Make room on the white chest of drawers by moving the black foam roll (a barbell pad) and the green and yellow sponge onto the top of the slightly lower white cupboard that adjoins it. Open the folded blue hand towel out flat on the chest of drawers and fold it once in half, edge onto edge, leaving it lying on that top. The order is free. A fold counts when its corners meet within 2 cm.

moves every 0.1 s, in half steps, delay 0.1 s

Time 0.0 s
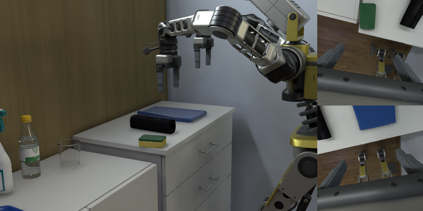C513 R549557706500600500548500588110e610513744 L509568621500600500547500588110e551507562

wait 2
L499500496
L497498490501498502500
L495496485499494503500
L494496479499492503500e512496490
L491496471499492504500e514496485
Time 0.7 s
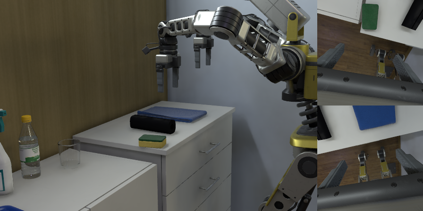C513 R549557706500600500548500588110e610513744 L508568619499600500546501589110e552507561

L489494466499490504500e517498480
L490494461500488506500e518498478
L489496457500486506500e521500475
L490496453502484506500e523502474
L490498449502484506500e527504471
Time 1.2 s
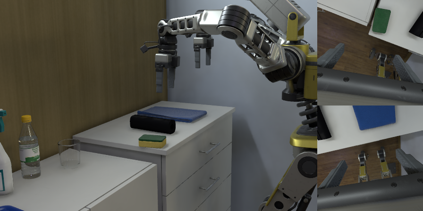C513 R549557706500600500548500588110e610513744 L505566608494600500534503594110e556507556

L494500445502482506500e526508469
L495502443502482506500e528510468
L497506442501482504500e528512468
L497510444503482503500e528516468
L501514448505482503500e527522466
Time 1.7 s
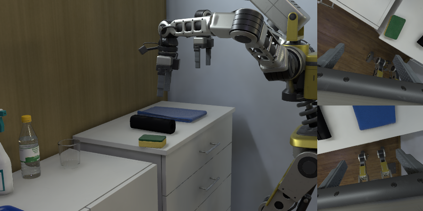C513 R549557706500600500548500588110e610513744 L504567593489599501518501598110e564509547

L504520451505482503500e527528466
L505524455507482502500e525530467
L505530461509484501500e522534470
L507534469508486500500e519538473
L508538479508488500500e516540476
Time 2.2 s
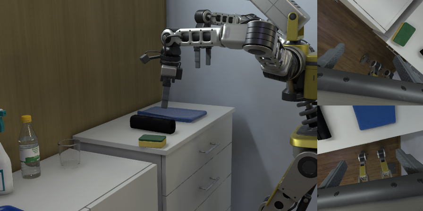C513 R549557706500600500548500588110e610513744 L504572581486599506503495600110e571517537

L507540489508490500500e510546478
L508542498510492497500e505548482
L506544506510494497500e500546487
L505544517510498499500e497546490
L504542528508500500500e492546494
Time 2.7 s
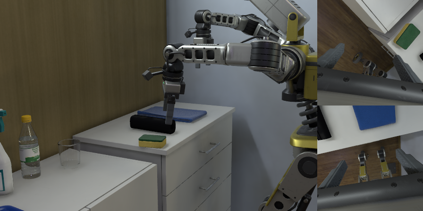C513 R549557706500600500548500588110e610513744 L506585579487598514494485599110e574530532

L502538535508502500500e484542501
L502536541506504498500e482544501
L502530546506506500500e478538505
L501526550504508501500e476528510
L499522552503508503500e472522511
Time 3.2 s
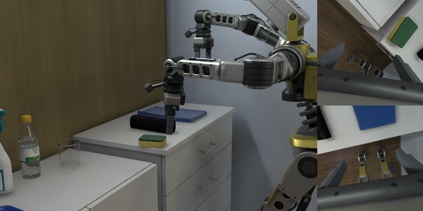C513 R549557706500600500548500588110e610513744 L507595590488597521497478598110e570541532

L500518554501510504500
L500512554501512504500
L499508552499512504500e470514518
Re503496501 L498504549498512507500e470500520
L497502545496512508500e472496517
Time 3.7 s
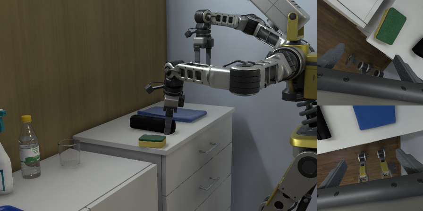C513 R549557706500600500548500588110e610513744 L507598604487596523507478597110e562547537

Re502500499 L495496545495512510500e471490522
L495494539495510510500e475488520
Re502498499 L497494530495510510500e478486517
L498494526492510509500e481484519
L494490523492508509500e483482518
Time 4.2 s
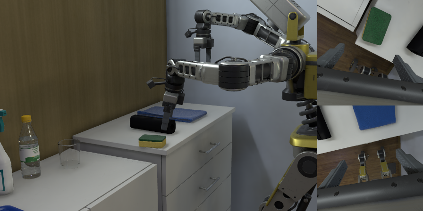C513 R549557706500600500548500588110e610512744 L506598615481596520520484597110e555544542

L495492518492506509500e486480515
L494490514493506511500e489480512
L495490510495506510500e493478511
L494490506494504508500e493480511
L493490504494504506500e493482511
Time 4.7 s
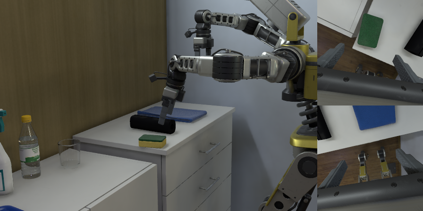C513 R549557706500600500548500588110e610512744 L505595619473595515527493596110e551539546

L495492504494504506500e494486508
L494492502495502506500e497486505
L496494501495502506500e497488505
L496496501
L498498501499500503500
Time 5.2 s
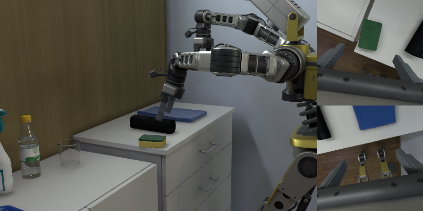C513 R549557706500600500548500588110e610512744 L503593620468594511529499596110e549535548

hold
L500498500
hold
hold
hold
L476538505498500501480
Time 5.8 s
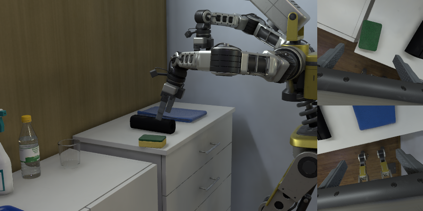C513 R549557706500600500548500588110e610512744 L503592620468594510529500596110e549535548

L455576510498500501478
L457596509
L471598507
L477584507
L479564506501500502460
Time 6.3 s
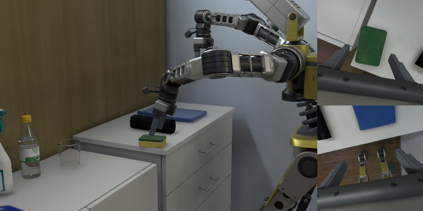C513 R549557706500600500548500588110e610512744 L495611622468594509529501596088e543538555

L489538504501500502460
L498516501500500500487
L499510498
hold
hold
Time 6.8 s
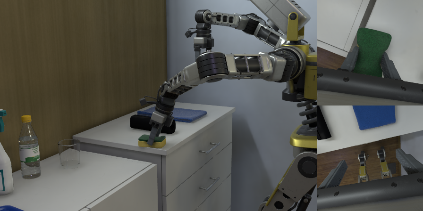C513 R549557706500600500548500588110e610512744 L492619623467594509529501596049e541540558

L499508498500500500497
hold
hold
L496466493499500498496
L486430483
L469436461500500500496
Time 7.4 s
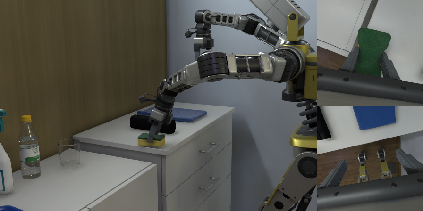C513 R549557706500600500548500588110e610512744 L491614622467594510529501596046e541540557

L460464445
L471486461500500500496
L490496486
L499498498500500500496
hold
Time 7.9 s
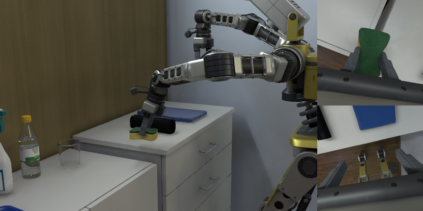C513 R549557706500600500548500588110e610512744 L485607613467594510530501596041e545539552

L496502495
L473502467500498500496
L450504432
L439504416
L438504415
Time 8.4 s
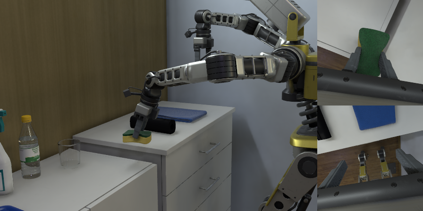C513 R549557706500600500548500588110e610512744 L479608606467594509529500596039e546540550

L439504416500502500496
L437504417e494502508
L437508417e483500520
L439512418
L449528430498500501496
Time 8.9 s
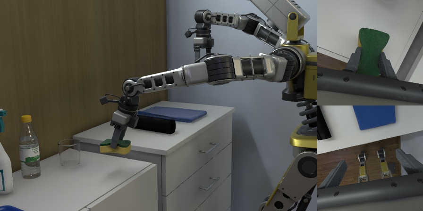C513 R549557706500600500548500588110e610512744 L460610580468594510529500596038e545541552

L461544447
L475566466
L486582481
L493576492501498502496
L497558497501498502540
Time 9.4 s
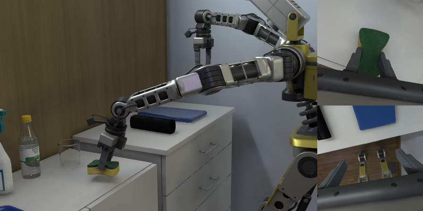C513 R549557706500600500548500588110e610512744 L452626570468594510529500596035e539550561

L500530500500500500540
L502508499500500500540
L500500500500500500517
hold
hold
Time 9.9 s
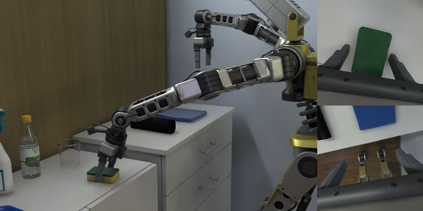C513 R549557706500600500548500588110e610512744 L452631569467594510529500596088e538555563

hold
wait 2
L514456498
L526414496e533438437
L525394499e530442449
L514400512e522458470
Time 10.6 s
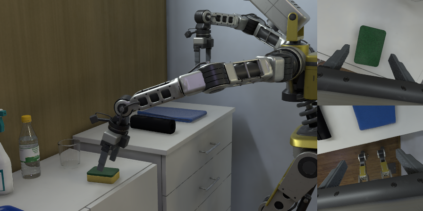C513 R549557706500600500548500588110e610513744 L456619569467594510529500596088e541548557

L511414528
L515432541499502498500
L521452562497504497500
L527470582497506497500
L531486595498508494500
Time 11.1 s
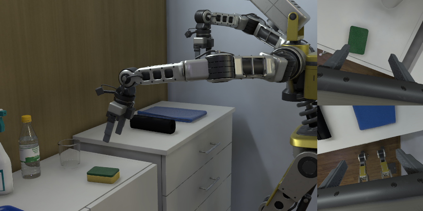C513 R549557706500600500548500588110e610512744 L459601578468594510530501595088e545540552

L533496601498508494500e484484524
L534502603496508495500e480480531
L534500603498508494500
L536500602498508494500
L536500602499508496500
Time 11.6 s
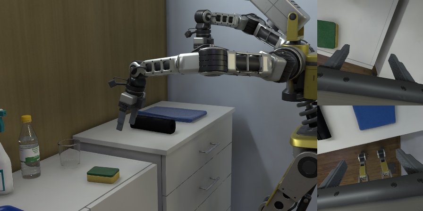C513 R549557706500600500548500588110e610512744 L468599606473596509537502593088e541536558

L534500603499508496500e474486552
L533502601498508494500e476482558
L533500601498508494500
L533500601499508496500
L536500602499508496500
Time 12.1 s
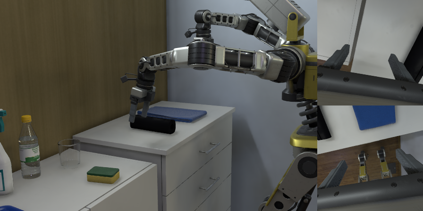C513 R549557706500600500548500588110e610512744 L479599636478597509545502589088e534532573

L535500598498508494500
L528502583499508496500e488494564
L523504566501506497500e493494552
L520502557501504497500
L520504557499504498500
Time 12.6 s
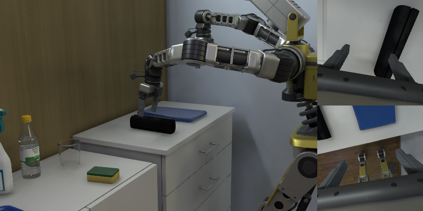C513 R549557706500600500548500588110e610512744 L487599658482598509550501587088e531531591

L523512568499506496500
L526520571499506496500
L517514547499504498500
hold
L500500500
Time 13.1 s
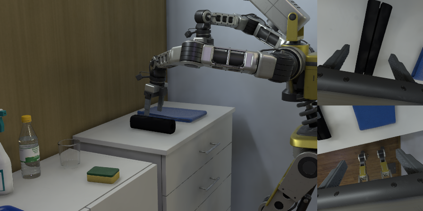C513 R549557706500600500548500588110e610512744 L492603674485599509554501584088e530534605

hold
L500506500
L497532499
L495560497500502500500e497524509
L494570502
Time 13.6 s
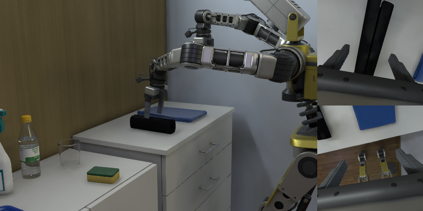C513 R549557706500600500548500588110e610512744 L492607674485598509554501584088e530536605

L493564504
L493552504
L495540504
L497526503
L498516501500500500460
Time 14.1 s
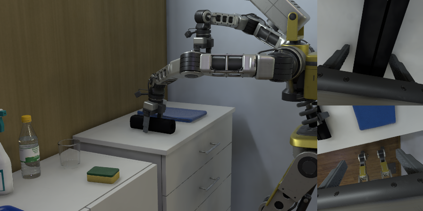C513 R549557706500600500548500588110e610512744 L490622675485598509555500584088e530544609

L498516501
hold
hold
L499518498
hold
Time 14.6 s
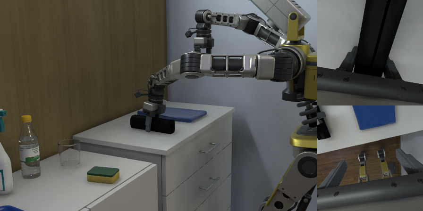C513 R550557706500600500548500588110e610512744 L490622675485598510555500584051e530545609

hold
L499518498498500501496
hold
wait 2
L497472490498500501496
L492432480e499454477
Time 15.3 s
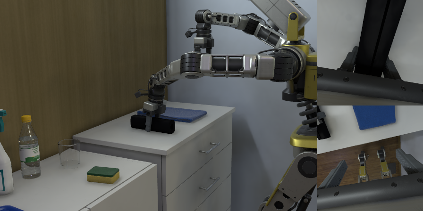C513 R550557706500600500548500588110e610512744 L490622675485598510555500584049e530545609

L479426458
L475458439499500498496
L479486454
L493496483500500500496
hold
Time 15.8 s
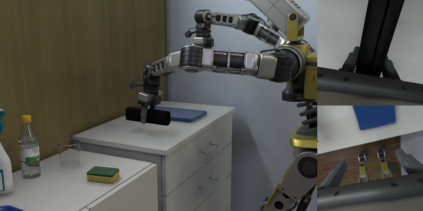C513 R549557706500600500548500588110e610512744 L485610664485599509555500584045e529538599

L501498502500500500496
L498500501
L500502500500500500496
R499502503500502500500 L498500494
R490514509500516500500 L481500460500500500496
